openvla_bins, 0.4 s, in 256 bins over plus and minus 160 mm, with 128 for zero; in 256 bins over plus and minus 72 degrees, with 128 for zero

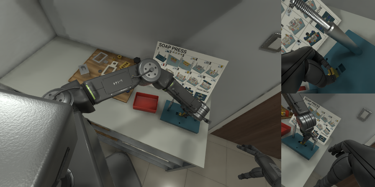R 356 242 460, -25 37 90, 32 -85 43, 81, tips 13 -10 103, 18 89 104, 3 90 105, -11 90 102, -24 88 86. L 261 121 772, -23 59 77, -35 69 -63, 6, tips 12 -26 104, 13 -51 105, 6 -37 52, -8 -36 47, -18 -35 43. Base. Camera 753, 4 -55 -83

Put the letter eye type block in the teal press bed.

128 128 128 128 128 128 255 128 128 128 128 128 128 128 128 128 128 128 128 128 128 128 128 130 132 128 129 128 0 128 128 128 128 128 128 128 128 128 128 128 128 128 128 128 128 128 128
